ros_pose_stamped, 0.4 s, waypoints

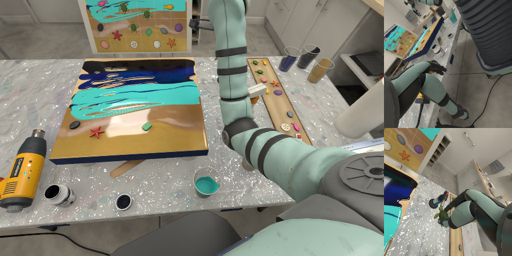R 554 -354 254, -1 -1 -100, 71 -71 0, 9, tips 12 24 105, 12 55 106, 6 37 56. L 271 518 101, -7 -3 -100, -41 91 0, 81, tips 13 16 100, 18 -95 101, 3 -95 102. Base. Head -25 50. Camera 118 -31 611, 49 -27 -83, -42 -91 5
right_pose: {position: {x: 0.5543, y: -0.3536, z: 0.2545}, orientation: {x: 0.924, y: 0.383, z: -0.003, w: 0.002}}
right_gripper: {position: 0.0093}
right_thumb: {thumb_x: 0.0125, thumb_y: 0.0239, thumb_z: 0.1049}
right_index: {index_x: 0.0124, index_y: 0.0550, index_z: 0.1059}
right_middle: {middle_x: 0.0056, middle_y: 0.0367, middle_z: 0.0562}
left_pose: {position: {x: 0.2706, y: 0.5184, z: 0.1006}, orientation: {x: 0.210, y: -0.977, z: 0.008, w: 0.037}}
left_gripper: {position: 0.0806}
left_thumb: {thumb_x: 0.0131, thumb_y: 0.0162, thumb_z: 0.1001}
left_index: {index_x: 0.0177, index_y: -0.0951, index_z: 0.1010}
left_middle: {middle_x: 0.0034, middle_y: -0.0951, middle_z: 0.1025}
base: {forward: 0.0000, left: 0.0000, turn_left: 0.000}
head: {pan: -0.435, tilt: 0.874}

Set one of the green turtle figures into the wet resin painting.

right_pose: {position: {x: 0.5759, y: -0.1974, z: 0.2271}, orientation: {x: 0.917, y: 0.399, z: -0.001, w: 0.000}}
right_gripper: {position: 0.0000}
right_thumb: {thumb_x: 0.0136, thumb_y: 0.0299, thumb_z: 0.1028}
right_index: {index_x: 0.0132, index_y: 0.0485, index_z: 0.1045}
right_middle: {middle_x: 0.0055, middle_y: 0.0367, middle_z: 0.0562}
left_pose: {position: {x: 0.2706, y: 0.5184, z: 0.1005}, orientation: {x: 0.210, y: -0.977, z: 0.008, w: 0.037}}
left_thumb: {thumb_x: 0.0128, thumb_y: 0.0167, thumb_z: 0.0998}
left_index: {index_x: 0.0181, index_y: -0.0950, index_z: 0.1014}
head: {pan: -0.432, tilt: 0.873}
